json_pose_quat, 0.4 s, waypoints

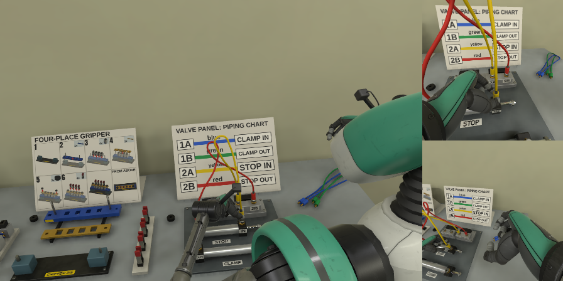R 455 -173 1190, 21 58 -79, 94 -34 0, 19, tips 17 23 106, 17 71 107, 6 43 74, -10 40 66, -21 39 59. L 533 91 948, -1 -61 -79, -100 8 -5, 1, tips 18 -36 124, 16 -60 125, 7 -45 62, -10 -43 56, -22 -41 51. Base. Camera -272 415 1673, 85 -26 -45, -32 -95 -6
{"right": {"position": [0.455, -0.173, 1.190], "rotation": [0.185, -0.774, -0.544, -0.266], "gripper": 0.019, "thumb": [0.017, 0.023, 0.106], "index": [0.017, 0.071, 0.107], "middle": [0.006, 0.043, 0.074], "ring": [-0.010, 0.040, 0.066], "little": [-0.021, 0.039, 0.059]}, "left": {"position": [0.533, 0.091, 0.948], "rotation": [0.221, 0.635, -0.702, 0.234], "gripper": 0.001, "thumb": [0.018, -0.036, 0.124], "index": [0.016, -0.060, 0.125], "middle": [0.007, -0.045, 0.062], "ring": [-0.010, -0.043, 0.056], "little": [-0.022, -0.041, 0.051]}, "base": [0.000, 0.000, 0.000]}

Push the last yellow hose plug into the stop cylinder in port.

{"right": {"middle": [0.007, 0.044, 0.074]}, "left": {"position": [0.531, 0.091, 0.943], "rotation": [0.221, 0.636, -0.702, 0.232], "gripper": 0.000, "thumb": [0.017, -0.054, 0.117], "index": [0.020, -0.040, 0.117], "middle": [0.007, -0.044, 0.063], "little": [-0.021, -0.041, 0.052]}}
